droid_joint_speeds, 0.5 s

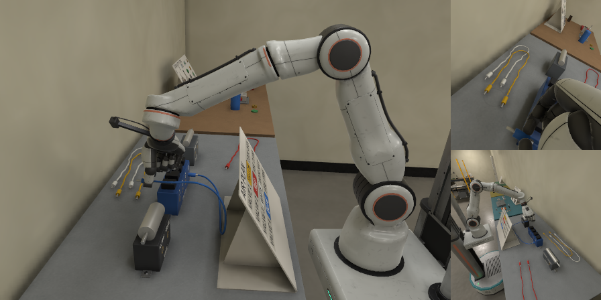R joints 10 19 99 -57 64 91, 648 -205 993, 19 7 -98, -6 -100 -8, 0, tips 24 51 153, 26 79 156, 9 64 89, -14 60 79, -31 60 72. Torso joints 501. Base. Camera 479 699 1509, -5 -91 -41, -100 4 3

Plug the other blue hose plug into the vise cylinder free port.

[-0.17, -0.46, 0.65, 0.00, 0.00, 0.33, 1.00, 0.000, 0.000, 0.000, 0.000, 0.000, 0.000, 0.000, 0.000, 0.000, 0.000, 0.000, 0.000, 0.000, 0.000, 0.000, 0.000, 0.000, 0.000, 0.000]
